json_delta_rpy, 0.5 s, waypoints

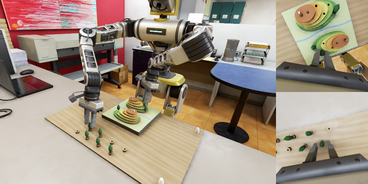R 531 -83 51, 20 0 -98, 0 -100 0, 32. L 243 39 92, 17 -11 -98, -57 -83 0, 15. Base. Camera 894 417 496, -76 -50 -43, -56 82 4

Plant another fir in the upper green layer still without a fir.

{"right": {"position": {"x": -0.3, "y": 0.2, "z": -7.3}, "rotation": {"roll": 0.0, "pitch": -0.1, "yaw": 0.0}, "grip": 0.01}, "left": {"position": {"x": 0.0, "y": 0.5, "z": -13.1}, "rotation": {"roll": -0.4, "pitch": 0.0, "yaw": 0.0}, "grip": 0.07}}
